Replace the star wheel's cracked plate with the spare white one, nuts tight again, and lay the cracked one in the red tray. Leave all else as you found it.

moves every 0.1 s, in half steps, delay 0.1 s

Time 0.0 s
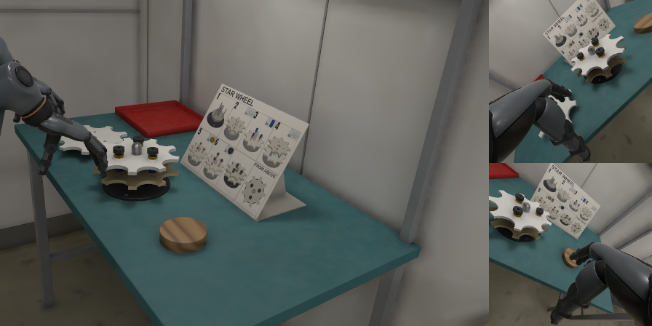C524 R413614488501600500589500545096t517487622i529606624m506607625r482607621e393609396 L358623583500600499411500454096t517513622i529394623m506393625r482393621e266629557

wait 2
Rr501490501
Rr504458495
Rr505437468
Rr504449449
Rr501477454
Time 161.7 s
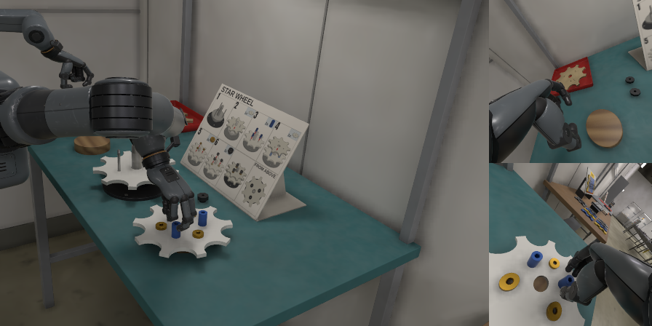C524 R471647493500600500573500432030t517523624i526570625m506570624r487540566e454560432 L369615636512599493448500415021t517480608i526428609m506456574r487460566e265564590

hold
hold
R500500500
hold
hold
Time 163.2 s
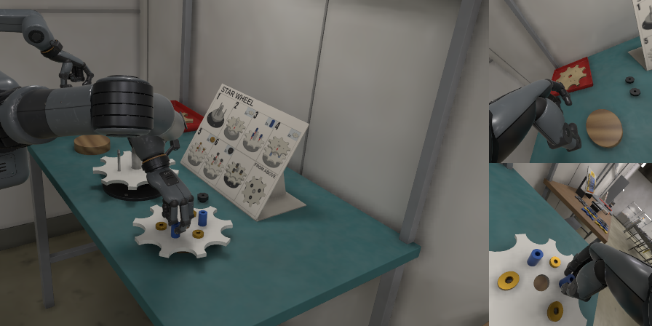C524 R471648493500600500573500432016t517530624i525561625m506563625r487540566e455559433 L369615636512599493448500415021t517480608i526428609m506456574r487460566e265564590

Rt501512497m500495498
Rt501510497r500500497
Rr500500497
Ri500496499r500500497
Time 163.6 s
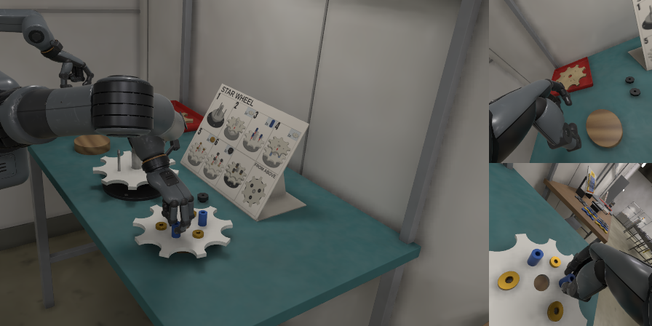C524 R471648493500600500573500432013t517532623i525561624m506562625r487540563e455559433 L369615636512599493448500415021t517480608i526428609m506456574r487460566e265564590

hold
Rt500509498m500494498r500500497
hold
R500498500
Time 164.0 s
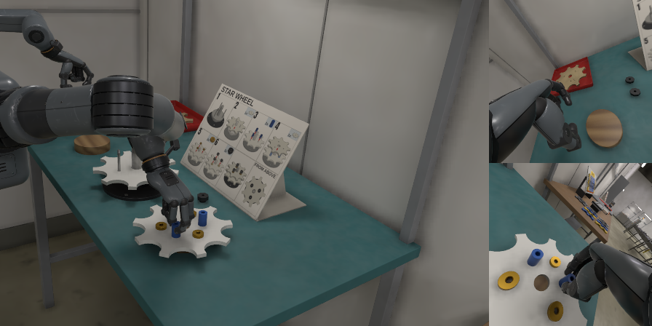C524 R471648493500600500573500432013t517532623i525561624m506563625r487540560e455559433 L369615636512599493448500415021t517480608i526428609m506456574r487460566e265564590

R500496500r500501498
R499486501
R499470501
R496446507r500502499
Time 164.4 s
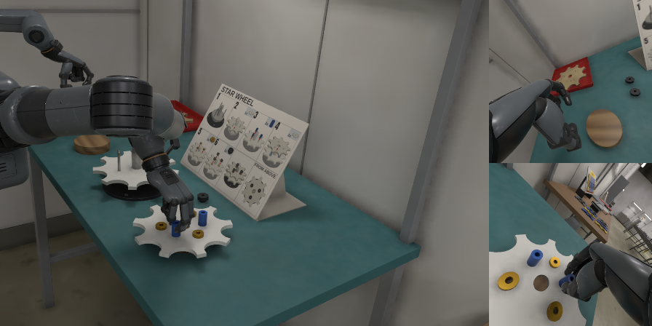C524 R471648493500600500573500432013t517532624i525561624m506562625r487541558e454559432 L369615636512599493448500415021t517480608i526428609m506456574r487460566e265564590

R487422518
R470418544
R449430573t500511497i500495499m500493497
R433450597t500513497e536448616
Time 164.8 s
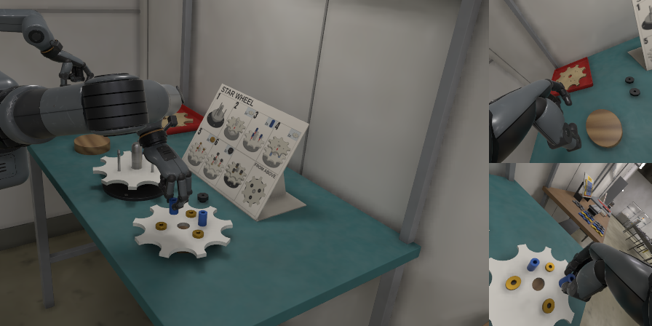C524 R468632497500600500573500432013t517532624i525561624m506562625r486543556e453557432 L369615635512599493448500415021t517480608i526428609m506456574r487460566e265564590

R427468608t501513496i500494498m500492497e530448642
R424478611e519460647
R421482611500500500500e506472649
R423484607e488474641
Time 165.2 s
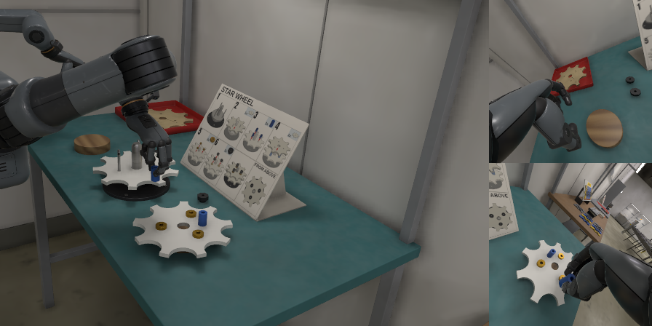C524 R452624520501600499573499432013t517532624i525561624m506562625r486543556e459546460 L369615636512599493448500415021t517480608i526428609m506456574r487460566e265564590

R422484608e467466637
R421484611e455474628
R421484611e440476618
R427492603e436484606
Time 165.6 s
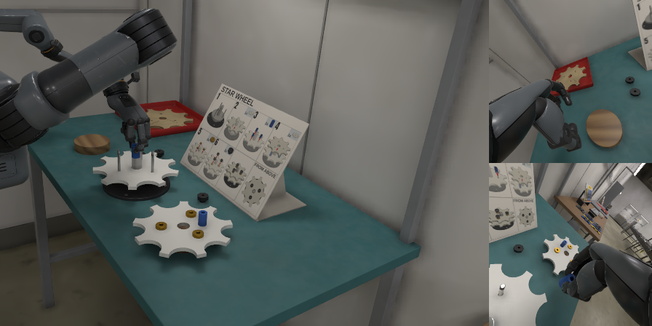C524 R435620543501600499573498432013t517532624i525561624m506562625r486543556e453540490 L369615636512599493448500415021t517480608i526428609m506456574r487460566e265564590

R436508592e443504593
R453522566
R477532534
R493530513
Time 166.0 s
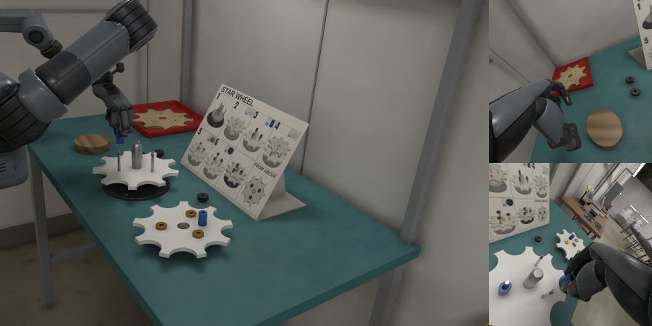C524 R422620561501600499573498432013t517532624i525561624m506562625r486543556e441540510 L368615636512599493448500415021t517480608i526428609m506456574r487460566e265564590

hold
hold
hold
hold
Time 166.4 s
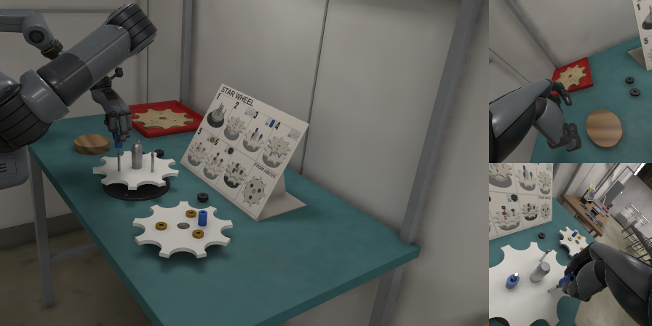C524 R420624563500600499573499432013t517532624i525561624m506562625r486543556e440542513 L369615636512599493448500415021t517480608i526428609m506456574r487460566e265564590

hold
hold
hold
R500506500
R500514500
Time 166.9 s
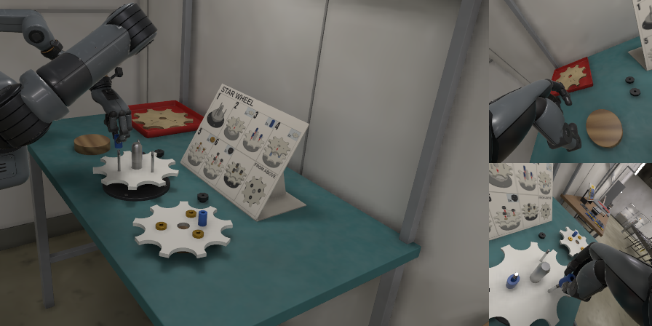C524 R420624564500600499573499432013t517532624i525561624m506562625r486543556e440542512 L369615636512599493448500415021t517480608i526428609m506456574r487460566e265564590

R500516500
R501516499
R501520499
R500526500
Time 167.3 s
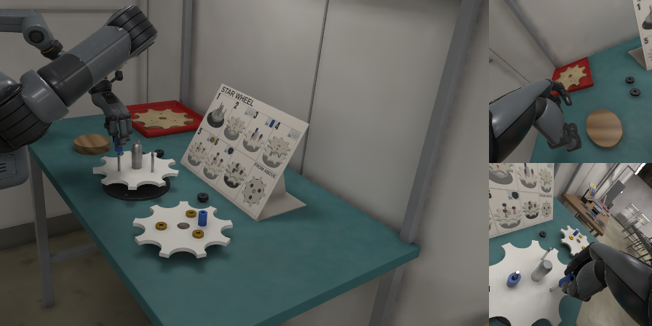C524 R420627564500600499573499432013t517532624i525561624m506562625r486543556e440544513 L369615636512599493448500415021t517480608i526428609m506456574r487460566e265564590

R500536500t500511497i500496499m500493497
R501546499t500509497i500497499m500494497
R500550497
R500546497t500510497i500496499
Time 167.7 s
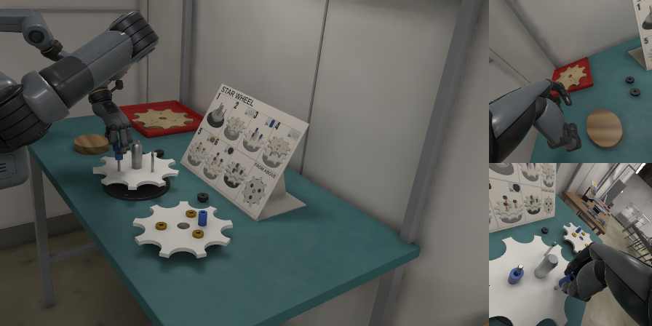C524 R420634564500600500573499432013t517532624i525561624m506562625r486543556e441548516 L368615636512599493448500415021t517480608i526428609m506456574r487460566e265564590

R500536497t501512497m500493498
R499526499t501514496i500495499m500493497
R500514497
hold
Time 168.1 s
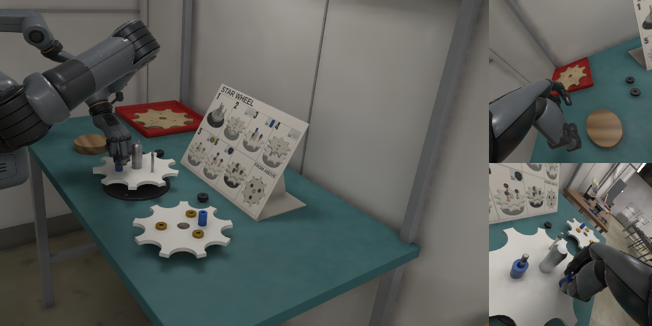C524 R420643564500600499573499432013t517532623i525561624m506562625r486543556e441552519 L369615636512599493448500415021t517480608i526428609m506456574r487460566e265564590

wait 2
Rt500507498i500498499m500497499
R501502499t501500500i500501500m500499500
R501500499t500499500m500501500
R500498497t500499500i500502500m500502500
R500498500t500499500i500502500m500503500
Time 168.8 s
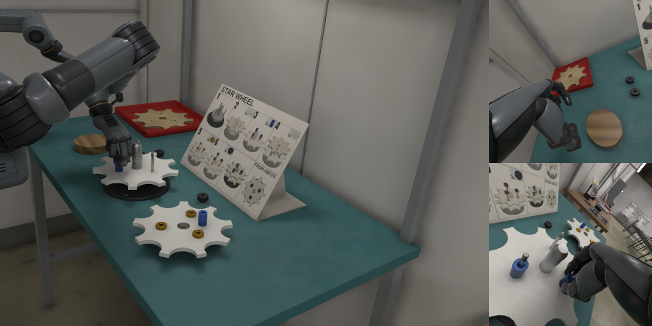C524 R421644564500600500573499432015t517531624i525561624m506562624r486543556e441552519 L368615636512599493448500415021t517480608i526428609m506456574r487460566e265564590

R500494500t500498500i500503500m500503500
R500474500t500493500i501507500m500506500r500499504
R501448499t500494500r500497506
R504420496500502500500t500496500r500497507e497454472
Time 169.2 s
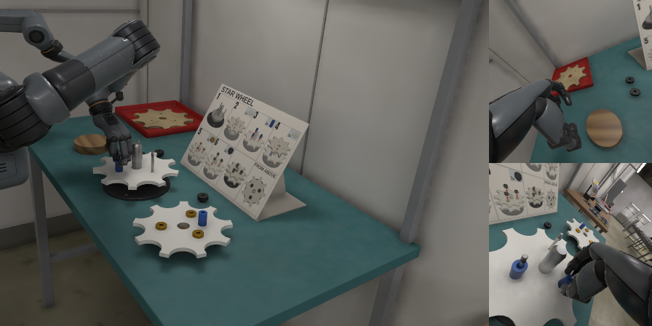C524 R421641564500600499573499432022t517527624i525565624m506566624r486543557e441551518 L369615636512599493448500415021t517480608i526428609m506456574r487460566e265564590

R511398489500504500500r500499505
R538406465500514500500r500500504
R570432440500528500500
R594472421500536500500r500500502
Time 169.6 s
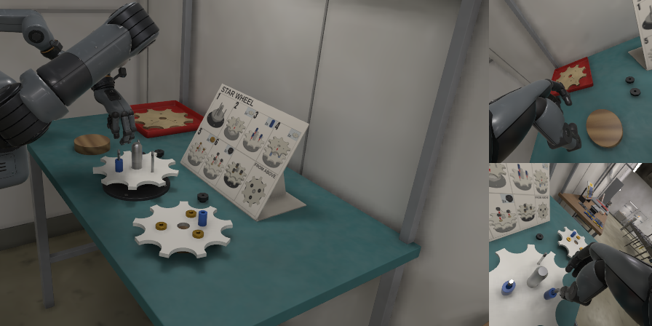C524 R423624562500600500571500430030t517523624i526569624m506570624r487540564e443541508 L368615636512599493448500415021t517480608i526428609m506456574r487460566e265564590

R604506412500540500500e547502408
R605522410497540500500e543510410
R602524410499540499500e539518411
R601524412499540499500e532520413
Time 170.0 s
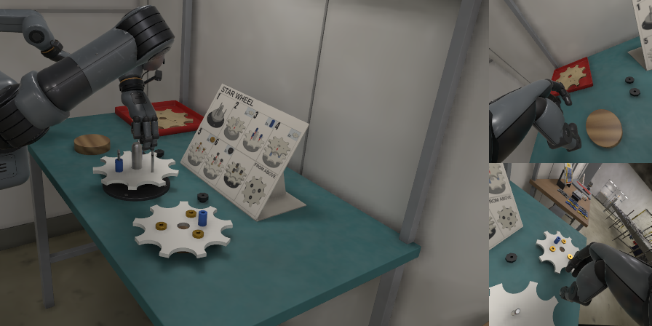C524 R443620545500600501550500413030t517523624i526570624m506570624r487540566e453540488 L369615636512599493448500415021t517480608i526428609m506456574r487460566e265564590

R602524410499540499500e523522415
R604524412499538499500e517522421
R602526410499538499500e513526428
R595536417499536499500e509526443
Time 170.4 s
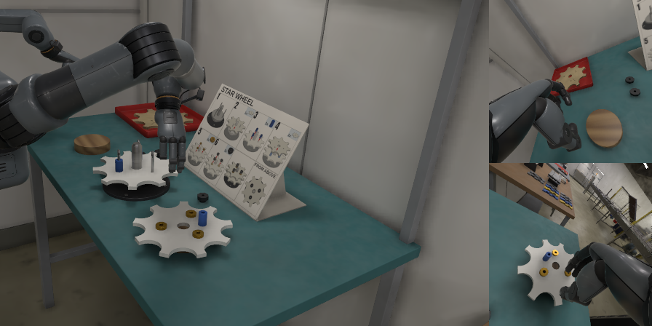C524 R465625526500600500522500402030t517523624i526570624m506570624r487540567e459545469 L368615636512599493448500415021t517480608i526428609m506456574r487460566e265564590

R583546427499532499500
R553548454499520499500
R523542480500510500500
R507526496
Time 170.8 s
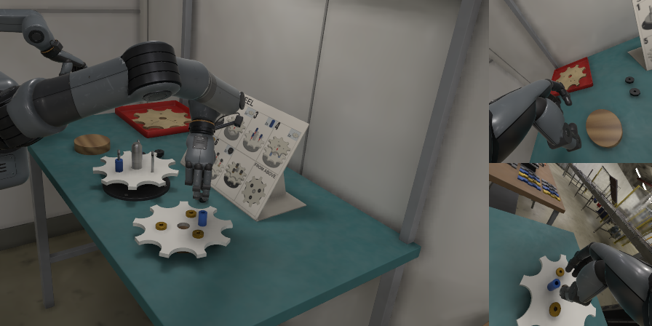C524 R485635508500600500496500400030t517523624i526570624m506570624r487540567e461551460 L369615635512599493448500415021t517480608i526428609m506456574r487460566e265564590

hold
hold
hold
hold
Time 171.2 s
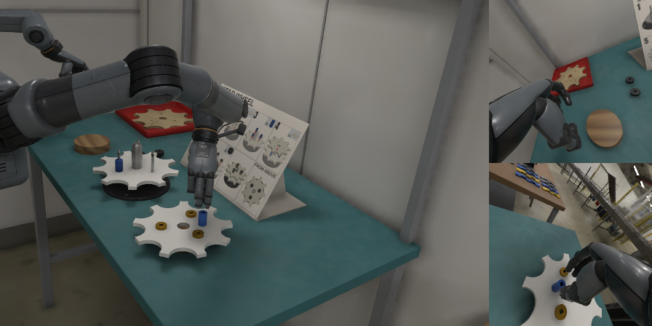C524 R486638508500600500494500400030t517523624i526570624m506570624r487540567e462552460 L368615636512599493448500415021t517480608i526428609m506456574r487460566e265564590

hold
hold
R500514500 L500500500
R500528500
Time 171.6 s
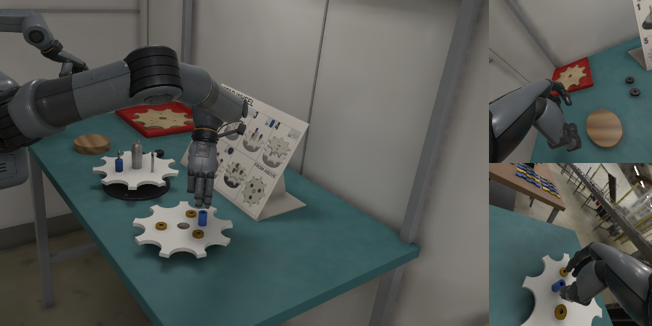C524 R486638508500600500495500400030t517523624i526570624m506570624r487540567e462552460 L369615636512599493448500415021t517480608i526428609m506456574r487460566e265564590

R500536500
R501534501
R500530500
R499524499
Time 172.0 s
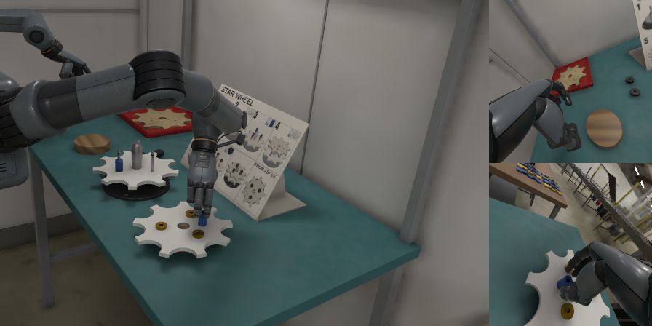C524 R486646508500600500495500400030t517523624i526570624m506570624r487540567e463555462 L369615636512599493448500415021t517480608i526428609m506456574r487460566e265564590

R499514499
hold
hold
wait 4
Rt500506500i500496500m500495500
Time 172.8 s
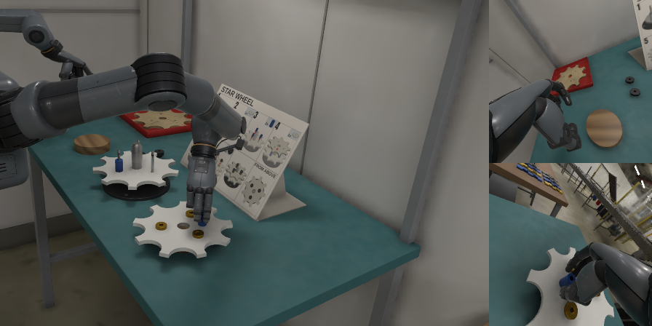C524 R486648508500600500495500400030t517523624i526570624m506570624r487540567e464556463 L369615636512599493448500415021t517480608i526428609m506456574r487460566e265564590

hold
Ri500496500m500495500
Rt500505500i500496500m500495500
Rt500504500i500496500m500495500
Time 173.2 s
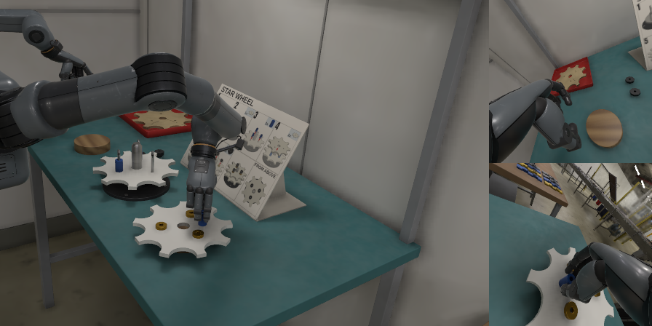C524 R486648508500600500495500400021t517528624i525566624m506565624r487540567e464556463 L369615636512599493448500415021t517480608i526428609m506456574r487460566e265564590

Rt500505500i500496500m500495500
Rt500500499i500496500m500500499
Ri500496500m500501499
Rt500503499i500501500m500498499
